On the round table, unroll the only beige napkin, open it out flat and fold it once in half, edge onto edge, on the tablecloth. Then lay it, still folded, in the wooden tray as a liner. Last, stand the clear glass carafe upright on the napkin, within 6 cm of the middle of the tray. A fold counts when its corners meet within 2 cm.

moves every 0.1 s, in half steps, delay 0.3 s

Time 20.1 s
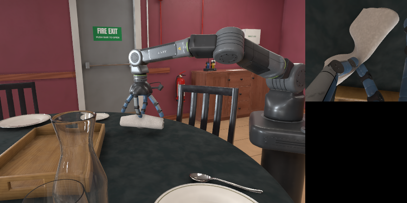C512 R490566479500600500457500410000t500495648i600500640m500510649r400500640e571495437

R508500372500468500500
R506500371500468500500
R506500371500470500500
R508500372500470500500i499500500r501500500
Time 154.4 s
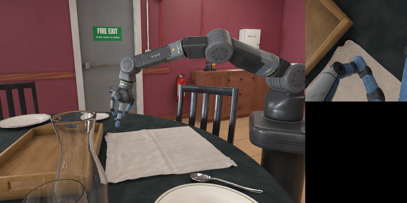C512 R462572479471596495595529515000t500505642i606500636m511493641r393500635e566495455

R481522477t500484505i504500497m494518506r496500496
R476528470501500496500t500486503m494517505
R475530468501500496500t500490502r497500498
R474528470501500496500m493506501r495500496
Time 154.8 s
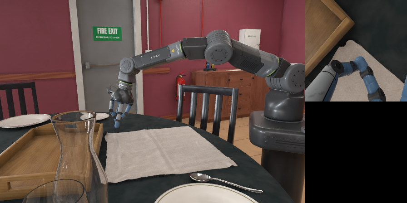C512 R461574477472596495595528515000t500499644i613500631m512498642r390500633e565496455

R481522477r496500496
R488512486r497500497
hold
R498502498r497500498
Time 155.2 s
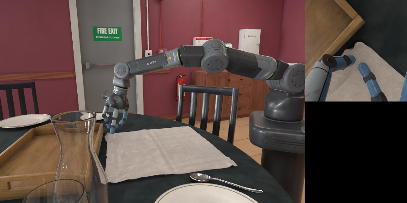C512 R457578472474597496595526515010t500487647i615500629m503512646r387500631e562504456

hold
hold
R498512500
R494526499
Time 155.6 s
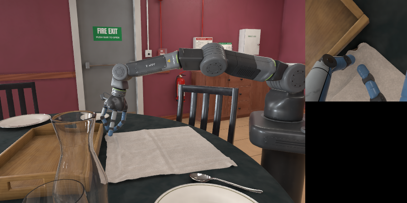C512 R456580471474597496595526515011t500487647i615500629m501513646r387500631e562507457

R492538501
R494536501
R496526499
R500512498
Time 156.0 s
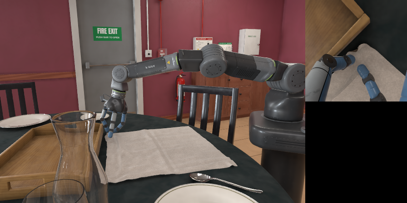C512 R456582471474597495595526515011t500487647i615500629m501513646r386500629e561509457

R514504500501500496500
R528502502501500492500m499502501
R541502507502500488500
R549502508502500486500m499503502
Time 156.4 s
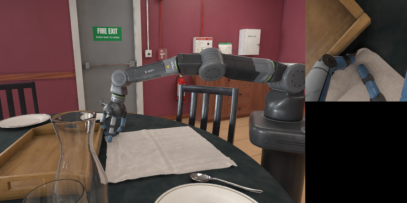C512 R455586471474597495595526515009t500487647i615500629m501512645r386500629e560512458

R555502509502500486500m500504502
R555502509503500484500m500505503
R553502509502500486500
R547504508502500486500m500506503
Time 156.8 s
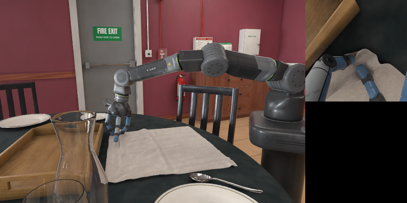C512 R462586472481598496597520516008t500487647i615500629m500511645r386500629e562508455

R534504505
hold
Rm501507503
hold
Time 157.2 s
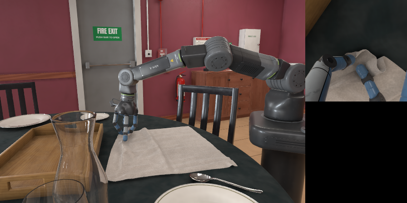C512 R471586473488599498598512516009t500487647i615500629m499511646r386500629e564502451

hold
R500486502500504498500t500497500m501510503
R502470502500514498500t500492500m501517503
R501466504499536496500t500489500m500521502
R501472504497560491500m500508499
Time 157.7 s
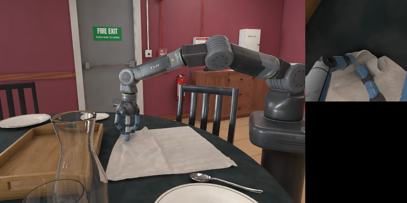C512 R473586474490599498598510516010t500486647i615500629m500512646r386500629e564501450

R501482506498576489500m499500498
R503486507498580488500m500495498
R503488507498578488500
R503490507498568489500m500498500
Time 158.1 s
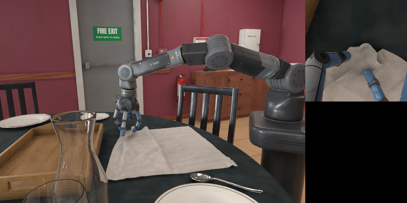C512 R473581474493600499599507492038t500476647i615500629m500529648r386500629e565501450

R503494505499546494500
R502496502
R500500500500508498500
hold
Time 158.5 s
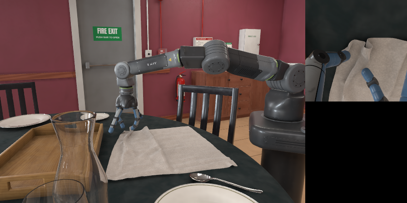C512 R474579475499600500586501450035t500475647i615500629m500525647r386500629e563505453

hold
hold
R491506509500482500500t500505500m500494500
R481514517500464500500t500507497i499500501m500490496r501500501
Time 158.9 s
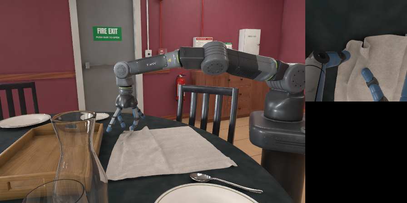C512 R474579476500600500583500444034t500475647i615500629m500525647r386500629e562506454

R476522524500454500500t500502500i500499500m500498500r499500500
R476528523500454502500t500504499i499500500m500494498r501500500
R483532516498468502500t500511495i497500502m500484492r503500503
R493534507t500501500i501500499m500498500r500500499
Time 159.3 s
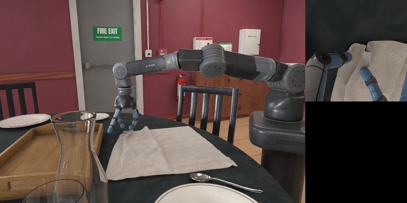C512 R472580477501600500589499455023t500480645i614500629m500519645r386500630e561509456

R500524502t500496502i502500498m500505503r496500496
R500512500500500500500i505500495m500510505r497500497
Ri504500496
Ri503500498
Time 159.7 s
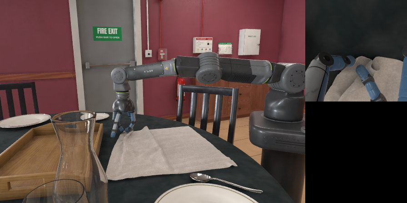C512 R470586480500600499596500471011t500485644i610500633m500512643r388500631e559516464

hold
Ri504500496m500502501
Rt500504501m500496501
hold
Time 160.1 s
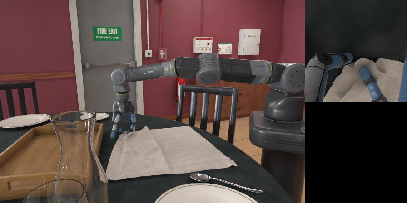C512 R470586480500600499596500471022t500481646i611500632m500518646r386500629e559516464

Rt500505500m500495500
Rt500506500m500494500
Rt500506500m500495500
Rt500505500m500495500
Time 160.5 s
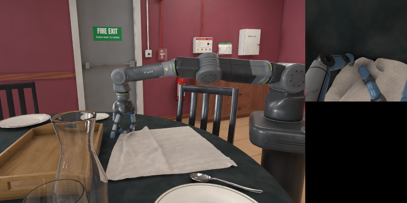C512 R470586480500600499596500471016t500484647i614500629m500515647r386500629e559516464

Rt500505500m500495500
Rt500505500m500495500
Rt500505500m500495500
Rt500506499m500494499
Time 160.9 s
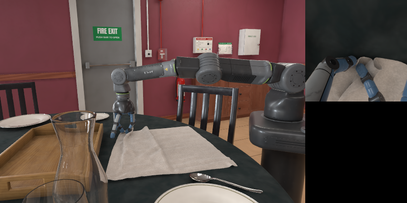C512 R470586480500600499596500471003t500491647i615500629m500509647r386500629e559516464

Rm500497499
Rt500509495i498500502m500489494r502500502
Rt500514492i496500504m500482489r505500504
Rt500517490i494500505m500477486r506500505
Ri494500505r506500505
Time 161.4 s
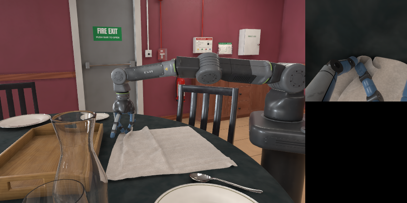C512 R470586480500600499596500471000t500493649i615500629m500508648r386500629e559516464

Ri494500505r506500505
R500504498i494500505r507500505
Ri493500505r507500505
Rr507500504
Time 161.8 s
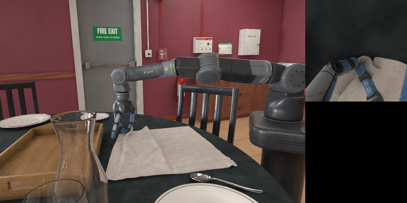C512 R470586480500600499596500471000t500495648i609500634m500507648r391500634e559516464

R502496500r507500504
R506478501i496500502r507500504
R514452504500498500500i496500503r507500504
R522428512500494500500i495500503r506500503
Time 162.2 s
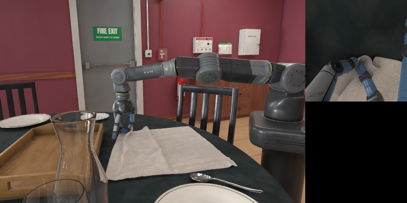C512 R470586480500600500596500471000t500495648i602500639m500507647r399500639e559516463

R534414518500490500500i497500502
R545406521500484500500i501500499
R555402525500480500500i501500499r502500501
R562402528500478500500
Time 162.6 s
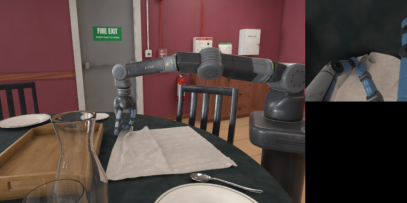C512 R472580481500600499596500472000t500495648i598500642m500507648r407500644e561510461

R571412528500478500500i498500501
R582422529500478500500i497500502e556404477
R586438530500480498500i497500502e560410481
R581452527500482498500i498500501
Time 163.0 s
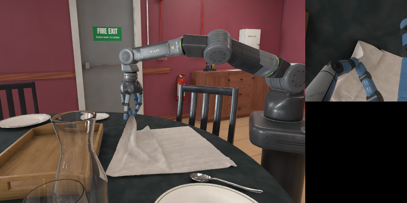C512 R480563485500600499598500482000t500495648i597500642m500507648r410500645e566494455

R562468518500486498500i500500499
R537482510i501500499
Ri499500500
Ri496500502
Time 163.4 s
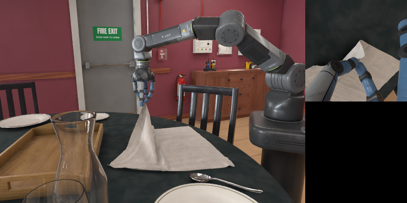C512 R494551490500600499600500495000t500495648i594500644m500507648r410500645e576478451

hold
hold
Ri498500501
hold
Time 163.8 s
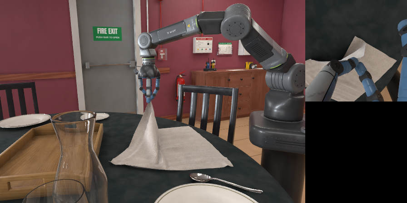C512 R499549491500600499600500498000t500495648i593500644m500507648r410500645e580474450

R504502503
R523510508
R546518516
R571528522
R589536526
R595546527
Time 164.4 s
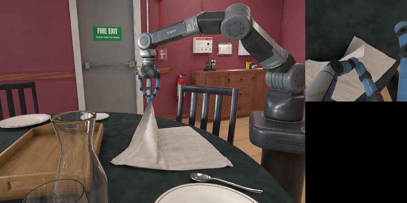C512 R500550492500600499600500498000t500495648i590500645m500507648r410500645e580474450

R595552525
R588560522
R584564520
R580568519
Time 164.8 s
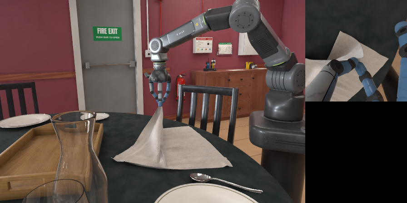C512 R514555496500600499600500498000t500495648i590500645m500507648r410500645e587467448

R577570514
R573570514
R567566513
R551558510
